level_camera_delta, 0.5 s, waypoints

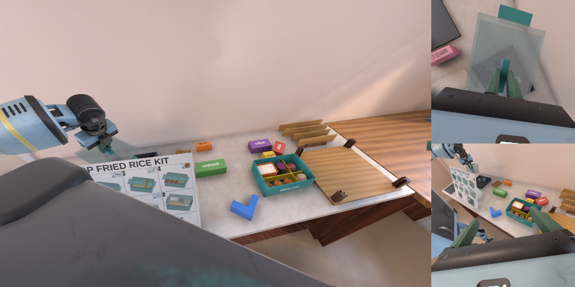R 410 200 160, -70 50 51, 59 -1 81, 110. L -447 410 413, -33 93 18, 48 0 88, 15. Base. Camera 1445, 0 68 73, 100 0 0

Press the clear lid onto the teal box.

R501500500 L667509532500569500485 B500500500
